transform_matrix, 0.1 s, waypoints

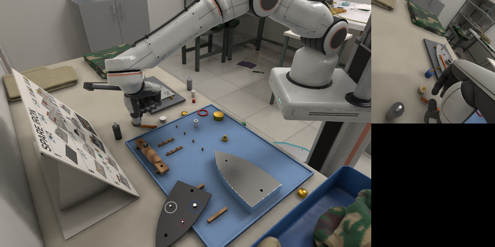R 699 227 31, 0 0 -100, 1 -100 0, 2, tips 24 49 154, 26 84 156, 9 62 105, -14 57 94, -31 56 85. Base. Camera 475 902 551, 7 -79 -61, -100 -8 -2
matrix: 1.000 0.013 0.002 0.699 0.013 -1.000 -0.001 0.227 0.002 0.001 -1.000 0.031; gripper: 0.002; thumb: 0.024 0.049 0.154; index: 0.026 0.084 0.156; middle: 0.009 0.062 0.105; ring: -0.014 0.057 0.094; little: -0.031 0.056 0.085
base: 0.000 0.000 0.000

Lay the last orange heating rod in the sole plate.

matrix: 1.000 -0.027 -0.002 0.699 -0.027 -1.000 -0.005 0.227 -0.002 0.005 -1.000 0.019; gripper: 0.003; index: 0.025 0.083 0.156; middle: 0.009 0.062 0.106; ring: -0.014 0.057 0.093; little: -0.030 0.056 0.085
